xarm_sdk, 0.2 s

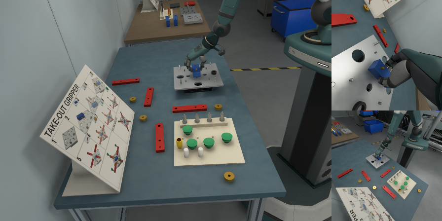R 423 -338 97, -11 -26 -96, 93 -37 0, 30, tips 15 23 124, 21 68 125, 4 69 125. Base. Camera 897 614 642, -23 -77 -59, -92 37 -11
arm.set_servo_cartesian([422.7, -338.1, 97.1, -179.8, 16.6, 68.1])
arm.set_gripper_position(268)
arm.move_thumb(14.9, 23.0, 124.1)
arm.move_index(20.8, 68.0, 124.9)
arm.move_middle(4.0, 68.5, 125.1)
base.move(0.0, 0.0, 0.0)

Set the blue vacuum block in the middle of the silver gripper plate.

arm.set_servo_cartesian([422.2, -337.0, 92.1, -179.8, 16.6, 68.0])
arm.set_gripper_position(136)
arm.move_thumb(16.5, 48.3, 116.8)
arm.move_index(20.3, 51.5, 119.9)
arm.move_middle(4.3, 59.2, 122.0)
